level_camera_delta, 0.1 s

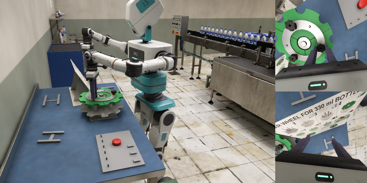R -387 441 1684, 0 100 0, 15 0 99, 98. L -270 528 1251, 0 100 0, -7 0 -100, 35. Base. Camera 699, 0 37 93, 100 -1 0

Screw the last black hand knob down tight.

R500500500 L500500500500523501514 B500500500
